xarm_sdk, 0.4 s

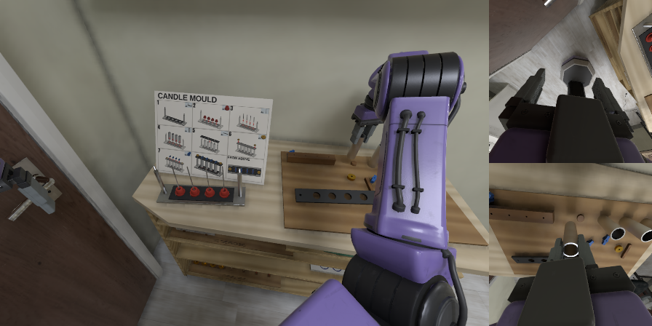R 372 -708 993, 0 -1 -100, -41 -91 1, 29. L 511 185 1106, 0 0 -100, 0 -100 0, 94. Base. Head -34 43. Camera 118 -47 1425, 60 -41 -69, -56 -83 0
right.set_servo_cartesian([372.1, -708.3, 993.3, 179.7, -0.3, -24.3])
right.set_gripper_position(265)
left.set_servo_cartesian([511.0, 184.9, 1106.0, -179.9, 0.0, 0.0])
left.set_gripper_position(850)
base.move(0.0, 0.0, 0.0)
head.move(-34.1, 43.4)

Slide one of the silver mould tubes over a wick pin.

right.set_servo_cartesian([405.3, -592.4, 1032.2, 180.1, -0.1, -10.2])
right.set_gripper_position(176)
left.set_servo_cartesian([511.4, 185.6, 1105.8, -180.0, 0.0, 0.0])
